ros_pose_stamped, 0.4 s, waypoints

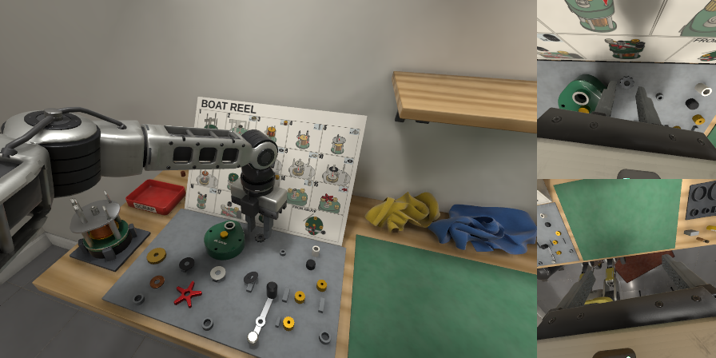R 370 -330 362, 0 0 -100, 0 -100 0, 110. L 536 137 34, 0 0 -100, -29 -96 0, 33. Base. Head 13 36. Camera 125 20 481, 79 18 -58, 23 -97 0
right_pose: {position: {x: 0.3698, y: -0.3301, z: 0.3624}, orientation: {x: -1.000, y: 0.000, z: 0.000, w: 0.000}}
right_gripper: {position: 0.1100}
left_pose: {position: {x: 0.5357, y: 0.1366, z: 0.0344}, orientation: {x: 0.989, y: -0.145, z: 0.000, w: 0.000}}
left_gripper: {position: 0.0329}
base: {forward: 0.0000, left: 0.0000, turn_left: 0.000}
head: {pan: 0.229, tilt: 0.621}

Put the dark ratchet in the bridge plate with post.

right_pose: {position: {x: 0.3699, y: -0.3301, z: 0.3627}, orientation: {x: -1.000, y: 0.000, z: 0.000, w: 0.000}}
left_pose: {position: {x: 0.5380, y: 0.1370, z: 0.0130}, orientation: {x: 0.990, y: -0.145, z: 0.000, w: 0.000}}
base: {forward: -0.0001, left: 0.0001, turn_left: 0.000}
